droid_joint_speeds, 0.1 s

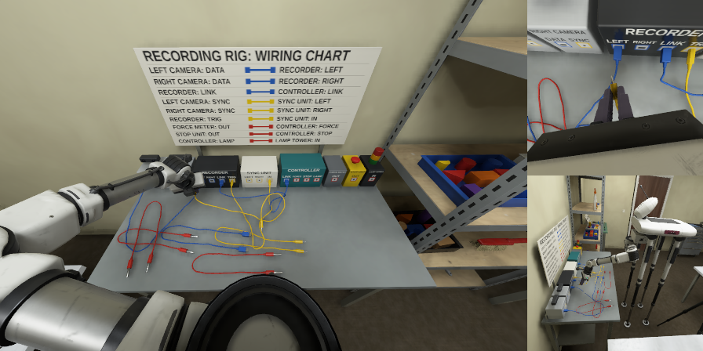R joints -85 108 110 110 -81 -47 -48, 714 286 103, 39 12 -91, 29 -96 0, 10. Torso joints 673. Base. Head 0 46. Camera 251 0 666, 70 0 -72, 0 -100 0

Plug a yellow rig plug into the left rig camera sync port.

[-0.13, -0.30, -0.05, -0.73, -0.50, 0.04, 1.41, 1.00, 0.006, 0.000, 0.000, 0.00, 0.00, 0.00]
